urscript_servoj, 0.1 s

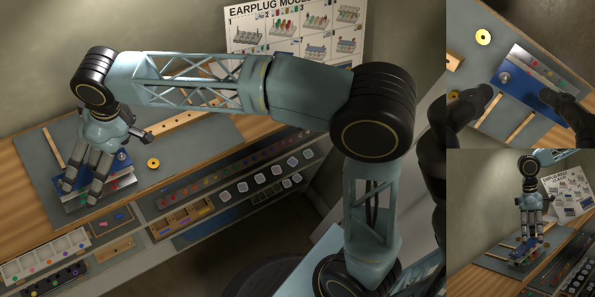R joints 1 16 25 97 -7 68 -80, 641 204 138, 0 0 -100, -28 96 0, 59, tips 0 -48 176, 30 125 157, 0 34 178, -30 124 157. Torso joints 260. Camera 187 508 1108, 25 -44 -86, -74 -66 12
servoj([0.0175, 0.2844, 0.4348, 1.6976, -0.1277, 1.1830, -1.4019])
rq_move(156)
set_thumb([0.000, -0.048, 0.176])
set_index([0.030, 0.125, 0.157])
set_middle([0.000, 0.034, 0.178])
set_ring([-0.030, 0.124, 0.157])
set_torso([0.260])

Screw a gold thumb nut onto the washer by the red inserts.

servoj([0.0610, 0.2647, 0.4552, 1.7286, -0.1241, 1.1726, -1.5806])
rq_move(176)
set_thumb([0.000, -0.036, 0.176])
set_index([0.030, 0.125, 0.158])
set_middle([0.000, 0.032, 0.178])
set_ring([-0.030, 0.125, 0.158])
